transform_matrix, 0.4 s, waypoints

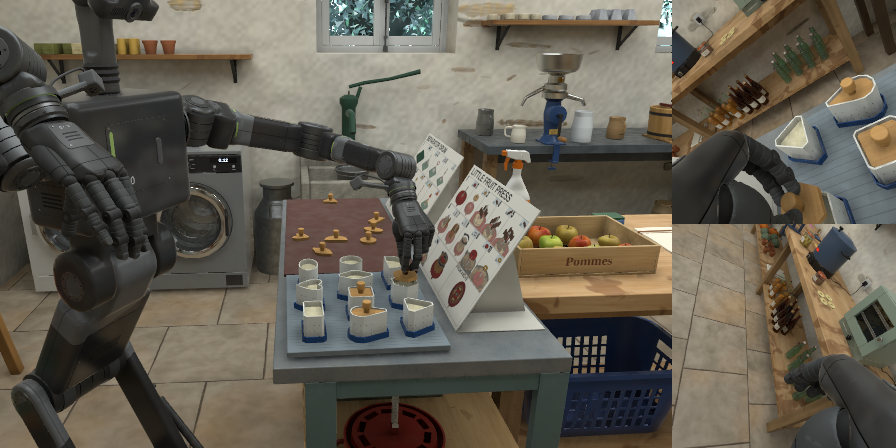R 371 -360 362, 0 0 -100, 100 0 0, 96, tips 15 -12 123, 21 106 124, 4 106 125, -13 107 122, -28 104 102. L 528 290 115, 2 -1 -100, -69 72 -2, 9, tips 15 -33 124, 24 -58 125, 6 -57 125, -10 -43 56, -22 -42 51. Base. Camera 902 -796 587, -43 85 -32, 89 45 0
right matrix: 0.000 1.000 -0.001 0.371 1.000 0.000 -0.001 -0.360 -0.001 -0.001 -1.000 0.362; gripper: 0.096; thumb: 0.015 -0.012 0.123; index: 0.021 0.106 0.124; middle: 0.004 0.106 0.125; ring: -0.013 0.107 0.122; little: -0.028 0.104 0.102
left matrix: -0.723 -0.690 0.017 0.528 -0.690 0.723 -0.010 0.290 -0.005 -0.019 -1.000 0.115; gripper: 0.009; thumb: 0.015 -0.033 0.124; index: 0.024 -0.058 0.125; middle: 0.006 -0.057 0.125; ring: -0.010 -0.043 0.056; little: -0.022 -0.042 0.051
base: 0.000 0.000 0.000

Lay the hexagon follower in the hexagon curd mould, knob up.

right matrix: 0.000 1.000 0.000 0.371 1.000 0.000 -0.001 -0.361 -0.001 0.000 -1.000 0.362
left matrix: -0.727 -0.687 0.017 0.526 -0.687 0.726 -0.010 0.292 -0.005 -0.019 -1.000 0.115; gripper: 0.000; thumb: 0.016 -0.045 0.120; index: 0.023 -0.051 0.123; middle: 0.006 -0.051 0.123; ring: -0.010 -0.042 0.056
